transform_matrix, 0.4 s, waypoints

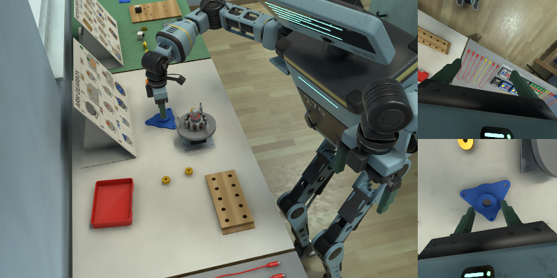R 461 -473 872, 0 1 -100, 27 96 0, 58. L 367 361 1221, 0 0 -100, 0 100 0, 110. Base. Camera 885 712 1894, -33 -64 -69, -87 49 -4
right matrix: -0.962 0.274 -0.003 0.461 0.274 0.962 0.005 -0.473 0.004 0.004 -1.000 0.872; gripper: 0.058
left matrix: -1.000 -0.001 0.001 0.367 -0.001 1.000 -0.002 0.361 -0.001 -0.002 -1.000 1.221; gripper: 0.110
base: 0.000 0.000 0.000

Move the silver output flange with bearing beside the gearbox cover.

right matrix: -0.962 0.274 -0.004 0.459 0.274 0.962 0.005 -0.469 0.005 0.004 -1.000 0.974
left matrix: -1.000 -0.001 0.001 0.366 -0.001 1.000 -0.002 0.361 -0.001 -0.002 -1.000 1.221
